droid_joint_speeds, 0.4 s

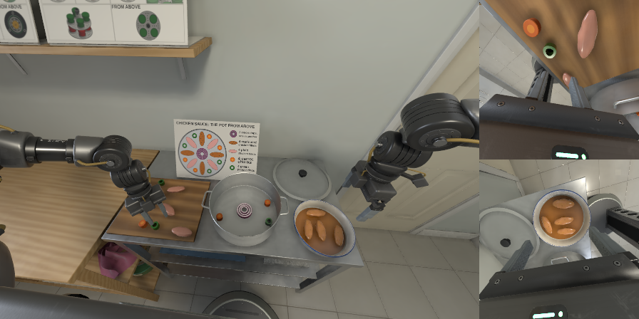R joints 118 47 -118 124 -74 11 -105, 439 -320 226, 0 0 -100, -100 2 0, 110. L joints 100 56 -124 120 -62 7 13, 377 340 95, -18 -16 -97, 67 -74 0, 42. Torso joints 806. Base. Camera 132 8 665, 71 7 -70, 10 -99 0

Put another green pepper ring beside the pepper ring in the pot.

[-0.01, 0.00, 0.00, 0.00, 0.00, -0.01, -0.01, 0.00, -0.19, 0.14, 0.00, -0.20, 0.02, -0.07, -0.40, 0.62, 0.002, 0.000, 0.000, 0.000]
